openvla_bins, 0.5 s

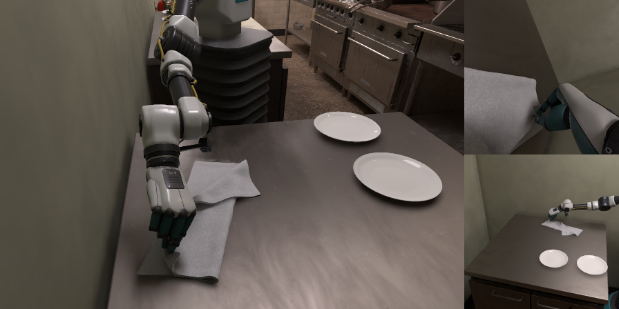R -113 162 580, -24 95 21, 57 31 -76, 0, tips 14 38 125, 16 53 126, 6 45 63, -10 43 56, -22 42 51. Camera 487, 0 -84 -54

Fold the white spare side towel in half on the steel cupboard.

142 97 108 128 128 128 0 128 128 128 128 128 128 128 128 128 128 128 128 128 128 128
